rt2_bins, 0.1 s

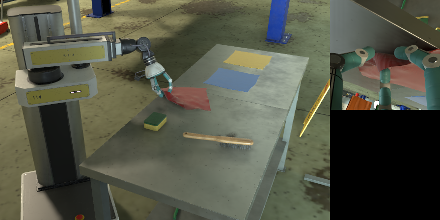R 170 524 34, 39 29 -87, -64 76 -4, 34, tips 0 -26 147, 22 12 147, -22 13 147. Camera 1637 34 792, -83 28 -48, 32 95 0

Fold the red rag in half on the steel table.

0 128 126 129 125 125 126 185 128 125 128 131 130 128 126 129 128
